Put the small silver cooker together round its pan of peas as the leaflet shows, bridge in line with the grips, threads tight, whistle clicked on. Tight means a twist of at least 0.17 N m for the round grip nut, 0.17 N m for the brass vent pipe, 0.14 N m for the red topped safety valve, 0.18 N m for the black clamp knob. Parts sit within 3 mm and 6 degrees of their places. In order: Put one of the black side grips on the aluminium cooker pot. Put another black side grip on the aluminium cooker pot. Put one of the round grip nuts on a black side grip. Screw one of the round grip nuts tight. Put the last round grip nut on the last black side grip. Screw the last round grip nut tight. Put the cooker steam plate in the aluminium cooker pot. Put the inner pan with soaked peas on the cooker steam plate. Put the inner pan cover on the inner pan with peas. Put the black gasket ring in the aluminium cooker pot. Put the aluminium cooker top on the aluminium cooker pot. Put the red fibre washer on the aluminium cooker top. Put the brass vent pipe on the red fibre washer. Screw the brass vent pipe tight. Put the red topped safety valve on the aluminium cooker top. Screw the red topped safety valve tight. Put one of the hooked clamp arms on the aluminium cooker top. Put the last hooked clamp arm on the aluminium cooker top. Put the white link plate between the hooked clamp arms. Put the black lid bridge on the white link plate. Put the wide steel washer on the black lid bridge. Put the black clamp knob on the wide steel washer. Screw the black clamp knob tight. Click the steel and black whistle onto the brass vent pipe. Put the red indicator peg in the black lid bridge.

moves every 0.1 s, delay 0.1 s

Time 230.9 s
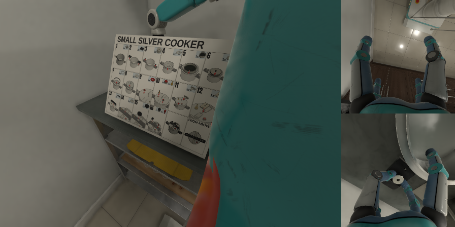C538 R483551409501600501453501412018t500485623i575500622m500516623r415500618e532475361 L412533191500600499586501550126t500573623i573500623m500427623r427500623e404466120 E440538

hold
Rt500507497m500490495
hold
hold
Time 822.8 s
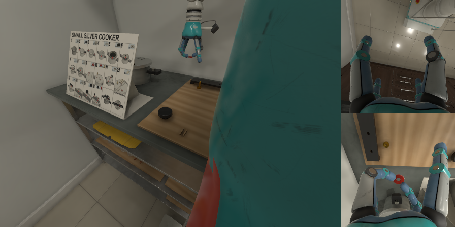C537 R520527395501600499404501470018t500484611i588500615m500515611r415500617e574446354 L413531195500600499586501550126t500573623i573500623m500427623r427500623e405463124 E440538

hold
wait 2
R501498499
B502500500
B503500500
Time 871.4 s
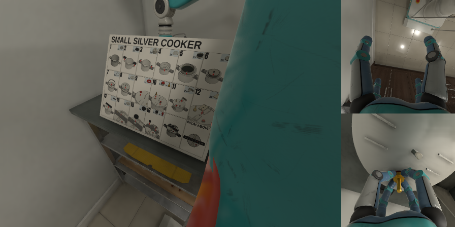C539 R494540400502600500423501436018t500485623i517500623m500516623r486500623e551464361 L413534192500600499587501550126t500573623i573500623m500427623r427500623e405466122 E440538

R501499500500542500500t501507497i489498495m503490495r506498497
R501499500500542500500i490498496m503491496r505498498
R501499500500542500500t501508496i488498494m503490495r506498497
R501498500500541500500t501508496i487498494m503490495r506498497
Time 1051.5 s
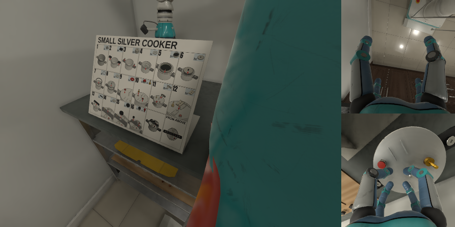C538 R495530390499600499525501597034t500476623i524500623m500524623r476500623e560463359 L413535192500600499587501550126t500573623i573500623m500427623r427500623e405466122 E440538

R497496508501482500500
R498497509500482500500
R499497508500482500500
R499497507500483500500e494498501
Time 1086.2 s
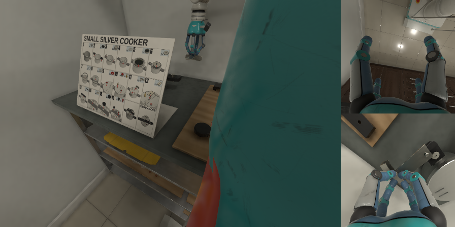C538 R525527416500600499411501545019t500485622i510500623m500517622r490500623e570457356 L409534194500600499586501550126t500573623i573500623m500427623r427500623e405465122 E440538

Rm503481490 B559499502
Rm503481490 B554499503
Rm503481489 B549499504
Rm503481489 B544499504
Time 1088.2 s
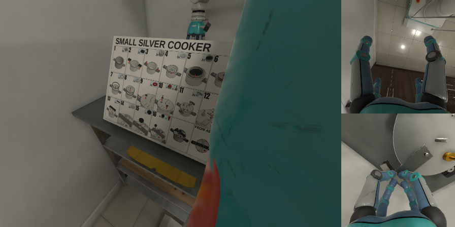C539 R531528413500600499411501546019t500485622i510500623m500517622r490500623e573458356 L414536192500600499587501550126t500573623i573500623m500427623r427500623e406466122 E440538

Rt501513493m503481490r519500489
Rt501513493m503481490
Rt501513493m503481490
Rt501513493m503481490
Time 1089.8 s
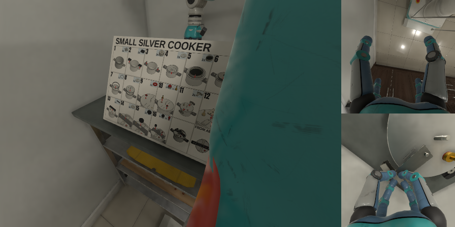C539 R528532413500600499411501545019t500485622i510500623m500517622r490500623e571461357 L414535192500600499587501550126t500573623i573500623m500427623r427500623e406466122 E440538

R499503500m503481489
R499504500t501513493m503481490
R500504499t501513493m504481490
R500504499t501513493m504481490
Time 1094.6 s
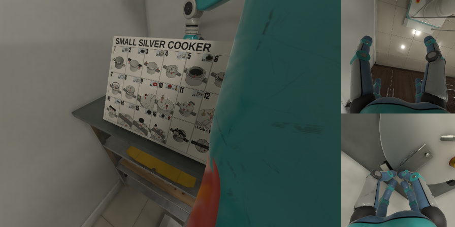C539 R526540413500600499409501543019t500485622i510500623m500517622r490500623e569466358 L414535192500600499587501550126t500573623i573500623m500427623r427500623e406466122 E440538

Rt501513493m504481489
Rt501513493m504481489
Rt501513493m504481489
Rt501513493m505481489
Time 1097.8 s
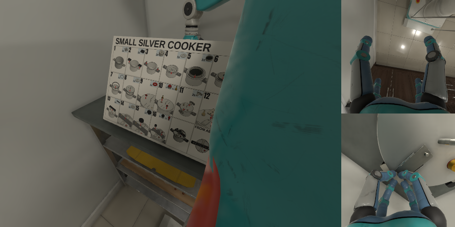C539 R525541411500600499409501543019t500485622i510500623m500516622r490500623e569465358 L414535192500600499587501550126t500573623i573500623m500427623r427500623e406466122 E440538

R500498498t501513493m505480489
R500497498t501513493m505480489
R500497498t501513493m505481489
R500498498t501513493m505481489
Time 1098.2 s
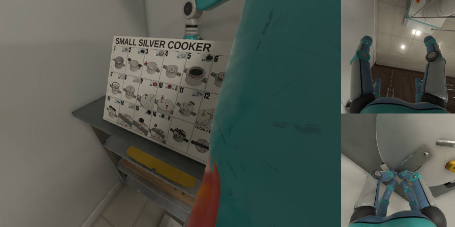C539 R525541411500600499409501542016t500486621i508500622m500515621r491500622e570465358 L414535192500600499587501550126t500573623i573500623m500427623r427500623e406466122 E440538

Rt501511494i485500491m505482490r516500490
R500498499t501511494m505483490
R499498498t501512494m505483490
Rt501512494m505483490
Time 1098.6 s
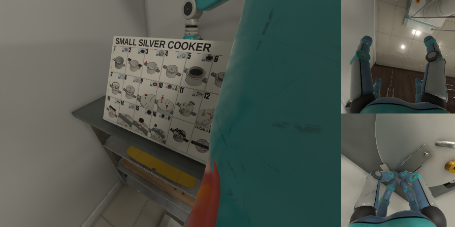C539 R524541410500600499409501543016t500486621i508500622m500515621r491500622e570465358 L414535192500600499587501550126t500573623i573500623m500427623r427500623e406466122 E440538

R499497498t501512494m505483490
Rt501512494m505483490
R499498498t501512494m505483490
Rt501512494m505483490
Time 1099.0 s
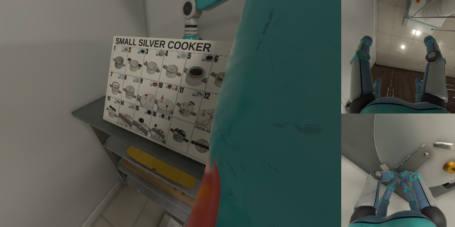C539 R524541410500600499410501543016t500486622i508500622m500515621r491500622e570465357 L414535192500600499587501550126t500573623i573500623m500427623r427500623e406466122 E440538

R500498498t501512493m505483490
Rt501512493m505483490
Rt501512493m505483490
Rt501512493m505483490
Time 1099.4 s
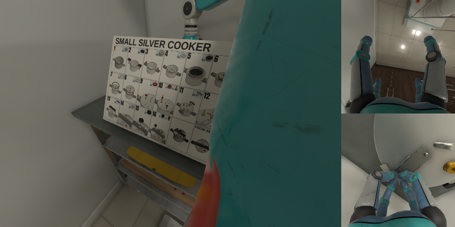C539 R524541409501600499409501543015t500486622i508500622m500515621r491500622e570464357 L414535192500600499587501550126t500573623i573500623m500427623r427500623e406466122 E440538

Rt501512493m505483490
Rt501512493m505483490
Rt501512493m505482490
Rt501512493m505483490
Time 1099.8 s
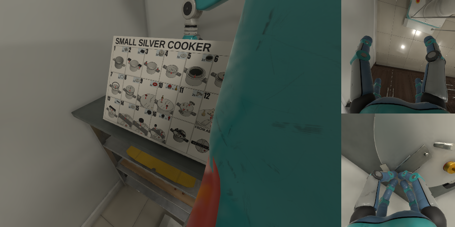C539 R524541409500600499409501543015t500486622i508500622m500515621r491500622e570464357 L414535192500600499587501550126t500573623i573500623m500427623r427500623e406466122 E440538

Rt501512493m505483490
Rt501511494m504483490r515500491
R500498498t501505497i493500496m503492496r507500496
Rt500499500i501500500m500500501r499500500
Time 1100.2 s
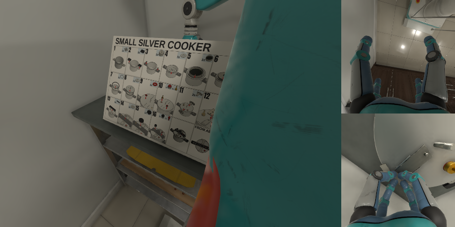C539 R524541409500600499409501543016t500486622i508500622m500515621r491500622e570464357 L414535192500600499587501550126t500573623i573500623m500427623r427500623e406466122 E440538

Rt500498500i502500500m500502500r499500500
Rt500497500i503500500m500503500r498500500
Rt500497500i504500500m500503499r497500499
Rt500492500i514500500m500509500r487500499
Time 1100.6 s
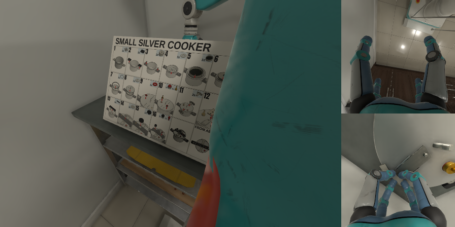C539 R524541409500600499409501542021t500483622i510500622m500518622r488500623e570464357 L414535192500600499587501550126t500573623i573500623m500427623r427500623e406466122 E440538

Rt500493501i513500501m500509501r485500499
Rm500506501r488500500
R501498500i506500501m500501501r495500501
hold
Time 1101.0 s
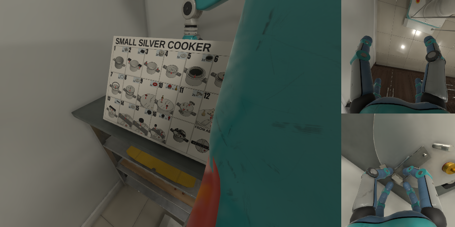C539 R524541409500600499409501542036t500476623i523500623m500525623r474500622e570464357 L414535192500600499587501550126t500573623i573500623m500427623r427500623e406466122 E440538

hold
Rr501500500
hold
hold
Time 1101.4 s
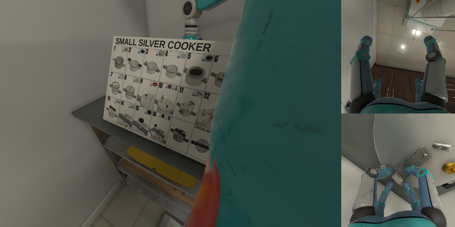C539 R524541409500600499409501542036t500476623i524500623m500524623r475500623e570464357 L414535192500600499587501550126t500573623i573500623m500427623r427500623e406466122 E440538

hold
hold
hold
R500496500
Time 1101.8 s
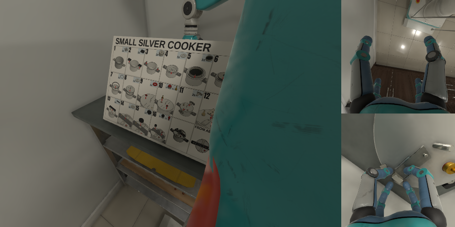C539 R524541409500600499409501542036t500476623i524500623m500524623r475500623e570464357 L414535192500600499587501550126t500573623i573500623m500427623r427500623e406466122 E440538

R500492500
R500488501
R501487500
R502486499
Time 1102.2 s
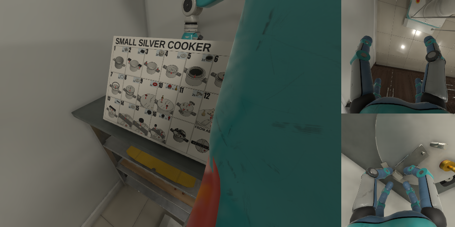C539 R524537409500600499409501542036t500476623i525500623m500524623r475500623e571463357 L414535192500600499587501550126t500573623i573500623m500427623r427500623e406466122 E440538

R502486498499502500500
R501487496499507500500
R501488494500512500500
R502490492500516500500
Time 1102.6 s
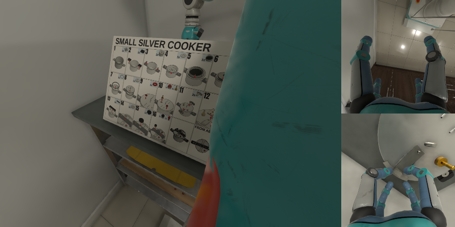C539 R524533408500600498413501549036t500476623i525500623m500524623r475500623e571461357 L414535193500600499587501550126t500573623i573500623m500427623r427500623e406466122 E440538

R502491491500517500500
R502492490500517500500
R502492490500517500500
R503493491500515500500
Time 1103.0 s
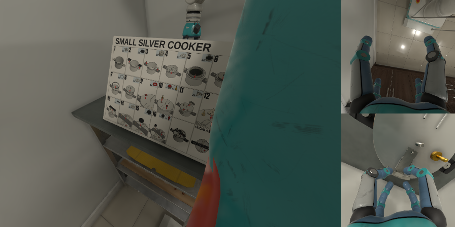C539 R525529404500600499428501569036t500476623i525500623m500524623r475500623e574457355 L414535192500600499587501550126t500573623i573500623m500427623r427500623e406466122 E440538

R503493492500512500500
R503494494500509500500
R501495495500506500500
R501496497500503500500
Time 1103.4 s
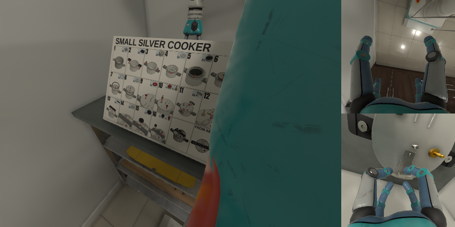C539 R526527402500600499441501580036t500476623i525500623m500524623r475500623e576453353 L414535192500600499587501550126t500573623i573500623m500427623r427500623e406466122 E440538

hold
hold
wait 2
B499500500
B495500500
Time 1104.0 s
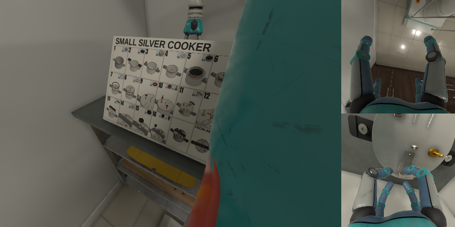C539 R526527401500600499442501581036t500476623i525500623m500524623r475500623e576452353 L414535192500600499587501550126t500573623i573500623m500427623r427500623e406466122 E440538

B488500501
B482500501
B477500499
B471500499
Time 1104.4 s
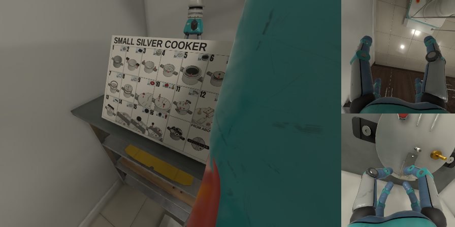C538 R528527400500600499441501581036t500476623i525500623m500524623r475500623e579453352 L417536191500600499586501550126t500573623i573500623m500427623r427500623e409467121 E440538

B465501498
B459501498
B454501499
B450501500
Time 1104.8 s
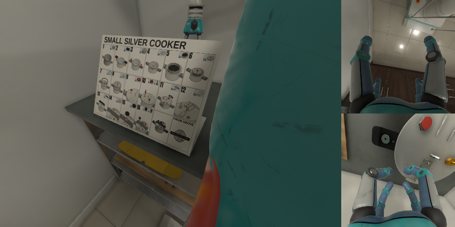C538 R527527400500600499442501581036t500476623i525500623m500524623r475500623e577453352 L415536191500600499587501550126t500573623i573500623m500427623r427500623e407467121 E440538

B446501501
B441501502
B437501502
B435500503
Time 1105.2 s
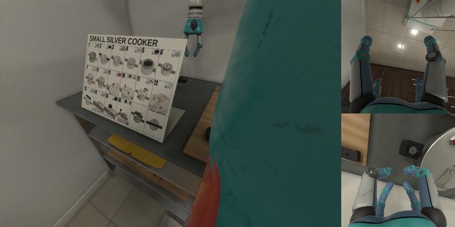C538 R522523402500600499441501581036t500476623i525500623m500524623r475500623e574448354 L413532192500600499586501551126t500573623i573500623m500427623r427500623e406462122 E440538

B432500504
L500499500 B430500505
B428500505
B427500505
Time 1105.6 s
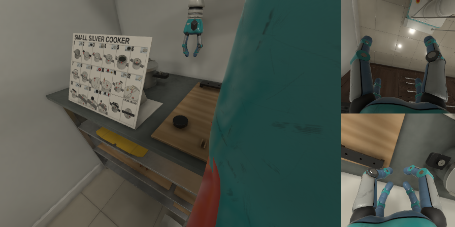C538 R528528400500600499441501581036t500476623i525500623m500524623r475500623e579453352 L418536191500600499586501550126t500573623i573500623m500427623r427500623e410467120 E440538

B427500504
R500499500 B426500504
B427500504
B429500504
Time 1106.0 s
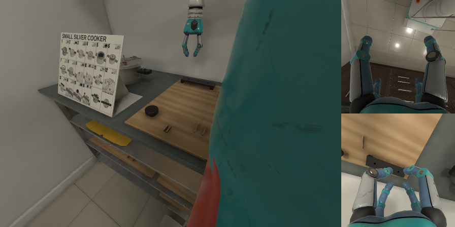C539 R529527401500600499442501581036t500476623i525500623m500524623r475500623e579453352 L417536193500600499587501550126t500573623i573500623m500427623r427500623e408467122 E440538

B429500504
B432500503
B435500503
B437500503
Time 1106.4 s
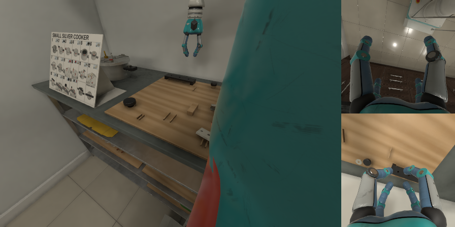C538 R529529401500600499441501581036t500476623i525500623m500524623r475500623e579455353 L419538192499600499586501551126t500573623i573500623m500427623r427500623e411469121 E440538

B441500503
B445500503
B449500503
B454500504
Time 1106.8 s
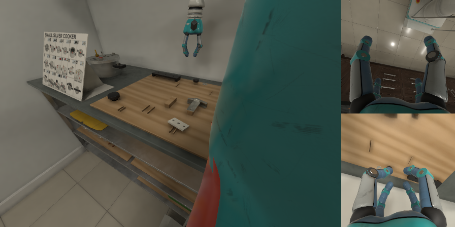C538 R525527402500600499441501581036t500476623i525500623m500524623r475500623e575452354 L414535193499600499586501550126t500573623i573500623m500427623r427500623e406466123 E440538

B459500504
B464500503
B470500503
B476500503
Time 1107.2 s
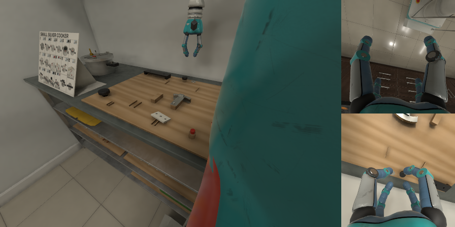C538 R524526398500600499441501581036t500476623i525500623m500524623r475500623e575451350 L415534188499600499586501551126t500573623i573500623m500427623r427500623e407465118 E440538

B482500503
B488500502
B494500502
hold
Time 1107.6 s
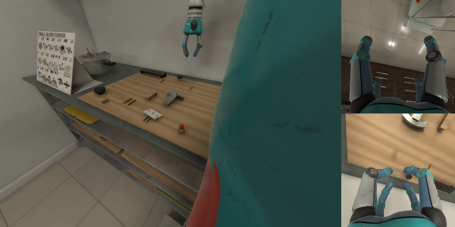C538 R526527401500600499441501581036t500476623i525500623m500524623r475500623e576453353 L415536192499600499587501550126t500573623i573500623m500427623r427500623e407467121 E440538

hold
hold
hold
hold
